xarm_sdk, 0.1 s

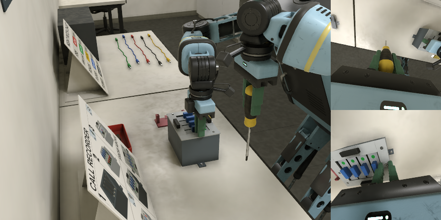R 478 82 117, 1 -2 -100, -1 100 -2, 15. L 435 313 312, -1 0 -100, 1 -100 0, 29. Base. Camera 794 965 702, -20 -85 -48, -97 25 -4
right.set_servo_cartesian([477.6, 82.0, 116.8, -179.0, 0.8, -179.3])
right.set_gripper_position(114)
left.set_servo_cartesian([435.5, 312.7, 312.3, 180.0, 0.3, 0.6])
left.set_gripper_position(222)
base.move(0.0, 0.0, 0.0)

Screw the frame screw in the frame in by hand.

right.set_servo_cartesian([476.9, 82.6, 116.8, -179.0, 0.1, -164.3])
left.set_servo_cartesian([435.4, 312.8, 312.5, 180.0, 0.3, 0.6])
left.set_gripper_position(0)
base.move(0.1, 0.0, 0.0)
